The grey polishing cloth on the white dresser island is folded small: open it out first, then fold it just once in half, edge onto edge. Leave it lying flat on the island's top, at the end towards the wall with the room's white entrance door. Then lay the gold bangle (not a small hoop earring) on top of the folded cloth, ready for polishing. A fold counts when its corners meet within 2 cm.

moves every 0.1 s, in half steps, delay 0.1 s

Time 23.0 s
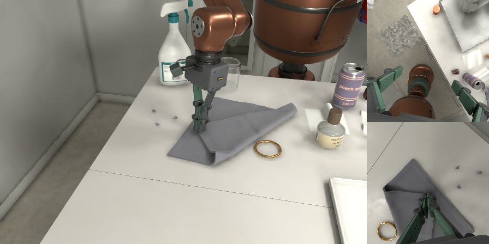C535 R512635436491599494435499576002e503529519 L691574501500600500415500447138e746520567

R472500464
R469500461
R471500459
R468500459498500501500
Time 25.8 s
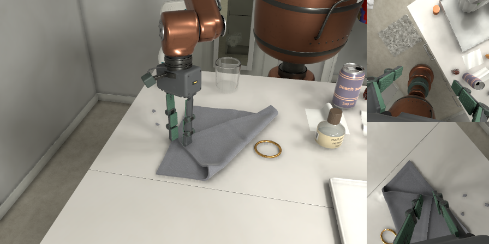C535 R499634426500599487423508564028e504531516 L691574501500600500415500447138e746520567

R512500492500500500490
R513500491500500500490
R511502491500500500490
R511500491500500500490
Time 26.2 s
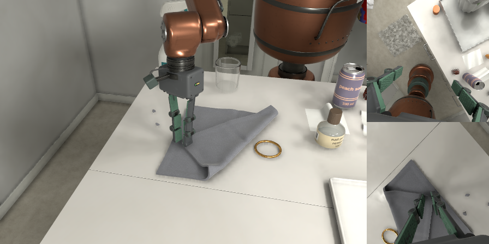C535 R501634424500599487423508564016e505532515 L691574501500600500415500447138e746520567

R506500495500500500493
R503500497498500501493
R500500500498500501495
hold
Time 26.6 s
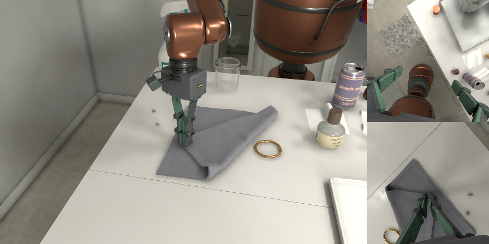C535 R502635423500599487423508564004e505533514 L691574501500600500415500447138e746520567

hold
R501498502
R501498502500500500490
hold
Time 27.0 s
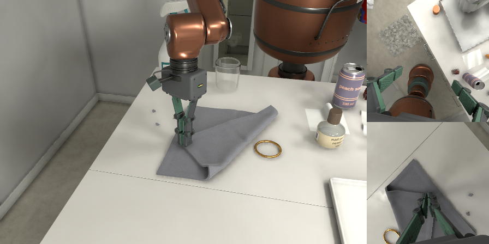C535 R502635423499599487423508564004e505533514 L691574501500600500415500447138e746520567

hold
R505478496
R511456491
R521430482
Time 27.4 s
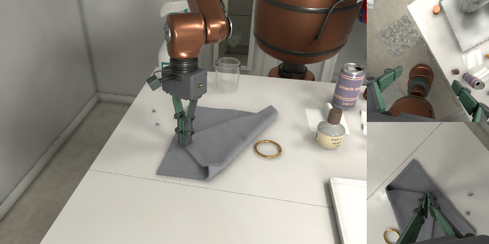C535 R502633423499599487423508564003e505532515 L691574501500600500415500447138e746520567

R532416476501500502500
R542410466500500503500
R550410460501500504500
R558416451501500504500
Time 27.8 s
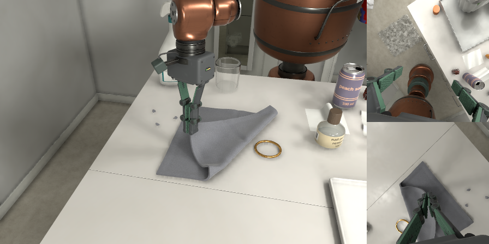C535 R509617418498599487423507564003e506531514 L691574501500600500415500447138e746520567

R565424444501500504500
R573440438500500506500
R580456434499500508500e549522432
R585474430499500508500
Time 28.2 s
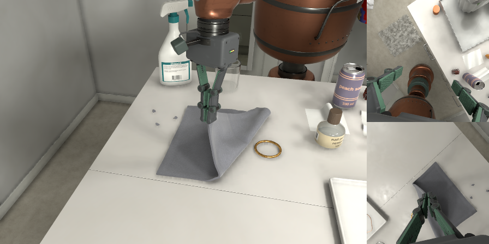C535 R521606407495599487423505564003e511535505 L691574501500600500415500447138e746520567

R588490427499500508500
R585514430
R585534433498500507500
R576554438
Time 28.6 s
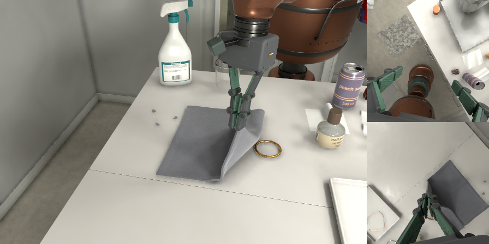C535 R535607395492599488423501564003e524541491 L691574501500600500415500447138e746520567

R571568445498500507500
R561582451
R553590460
R538586468
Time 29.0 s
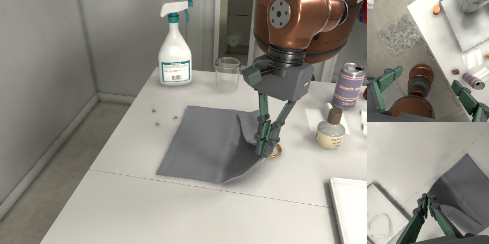C535 R546618387489599488423499564003e536549482 L691574501500600500415500447138e746520567

R527576477
R518556484
R512538492
R507520496
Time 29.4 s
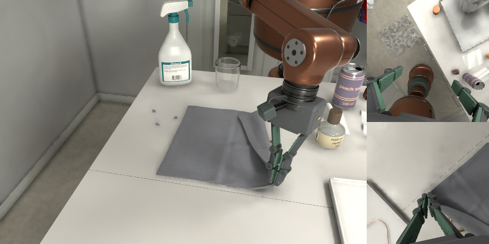C535 R551630383489599487423500564003e542556479 L691574501500600500415500447138e746520567

hold
hold
hold
R501498502500500500511
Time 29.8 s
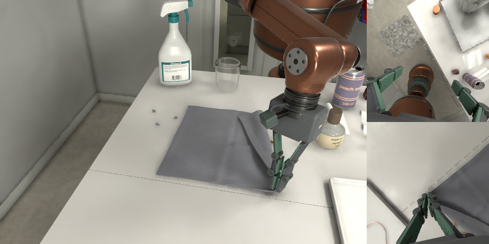C535 R551632382489598487423500564003e542556479 L691574501500600500415500447138e746520567

R501494502500500500526
R501492502
R501484502500500500524
R500450503e497472503
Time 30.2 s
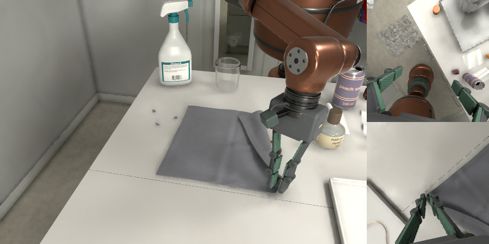C535 R551631382489599487423500564026e542556479 L691574501500600500415500447138e746520567

R501412507500498500510e491454505
R508402528500494500500
R517422557502490499500
R527462590504484499500
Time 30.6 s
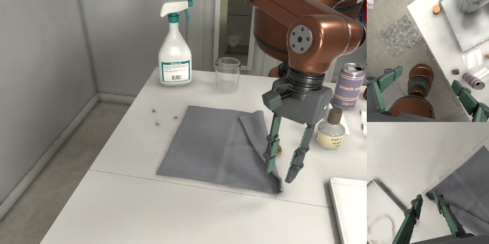C535 R552618384489598486422500562036e537547482 L691574501500600500415500447138e746520567

R532490615504478499500
R538508631506476498500
R540514637506474498500
R543514637507476496500
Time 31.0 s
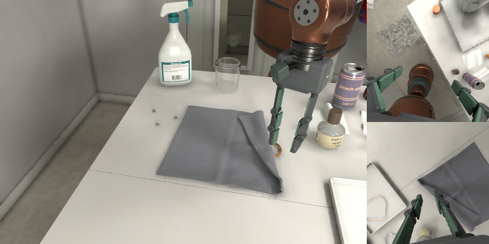C535 R559616406491599486414499551036e521541493 L691574501500600500415500447138e746520567

R543516637507474496500
R542514635507474496500
R540514637507474496500
R542514635507474496500
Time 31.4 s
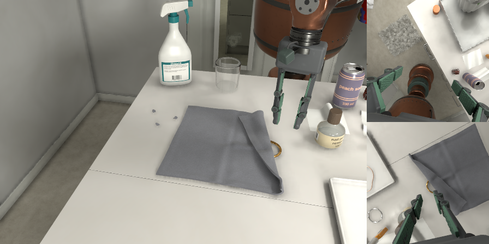C535 R565619426494599488408499539036e512535504 L691574501500600500415500447138e746520567

R539514629506476498500
R528510592
R515506548504492499500
hold
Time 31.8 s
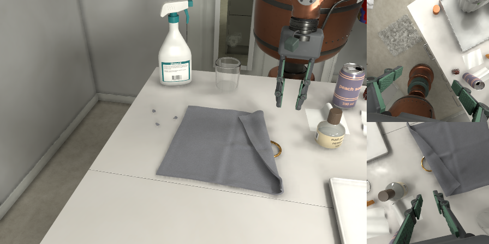C535 R571620446496599488404499527036e508532511 L691574501500600500415500447138e746520567

hold
hold
R466504503499492496500
R430510507499484493500
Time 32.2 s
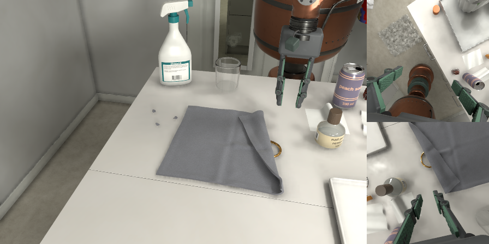C535 R571621447497599490403499526036e508532511 L691574501500600500415500447138e746520567

R397516509499478490500
R392516508499478490500
R395514506499478490500e472474569
R402518505498478491500
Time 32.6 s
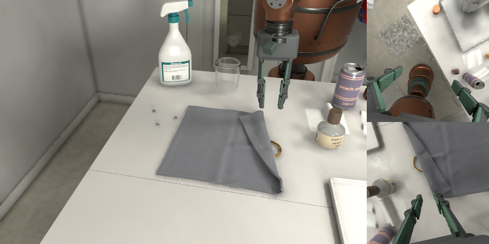C535 R555623448503599490401505514036e502526524 L691574501500600500415500447138e746520567

R426530506499482493500
R451546505499490496500
R479550503
R494544500
